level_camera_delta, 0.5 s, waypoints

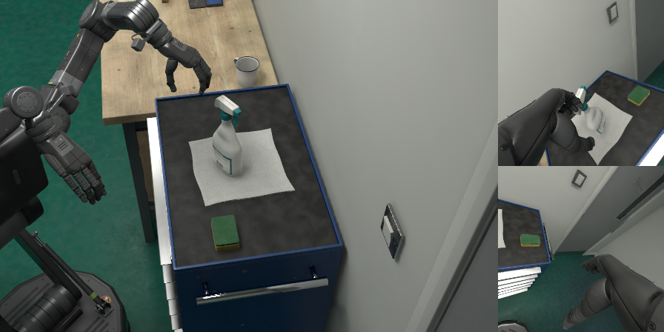R -369 1061 902, 0 100 0, 82 0 -57, 96, tips 15 -12 123, 21 106 124, 4 106 125, -13 107 122, -28 104 102. L -151 1066 1233, 5 99 -16, -99 7 14, 61, tips 15 -9 124, 21 -85 126, 4 -85 125, -12 -85 122, -28 -91 108. Camera 1377, 1 74 67, 100 -1 0

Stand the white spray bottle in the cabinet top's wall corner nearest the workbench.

R501500500500500500500 L557506507479441499484t500495500i500503500m500502500r500503500l500508501
